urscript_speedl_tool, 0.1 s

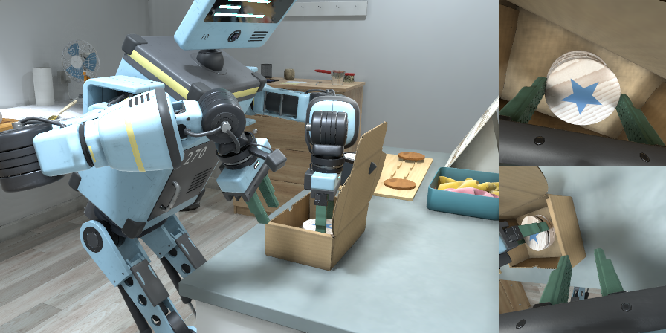R 33 312 842, 37 87 32, -43 47 -77, 30. L 162 401 992, 0 100 0, -30 0 -95, 88. Base. Camera 447, 0 27 96, 100 -1 0

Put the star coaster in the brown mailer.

speedl(in_tool([0.000, 0.000, 0.000, 0.00, 0.00, 0.00]), a=5) # right
rq_move(185) # right
speedl(in_tool([0.001, -0.014, 0.019, 0.00, 0.00, 0.00]), a=5) # left
rq_move(61) # left
set_base([0.000, 0.000, 0.00])
